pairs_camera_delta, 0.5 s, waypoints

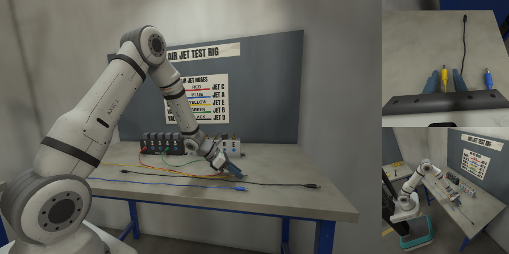R 191 184 749, 79 60 9, -6 22 -97, 32. Base. Camera 370, -6 -98 -21

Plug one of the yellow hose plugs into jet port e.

position x=+0 y=+4 z=+1 rotation rx=+0.0 ry=-0.6 rz=-0.1 | base forward=-1 left=+0 turn_left=+0.0
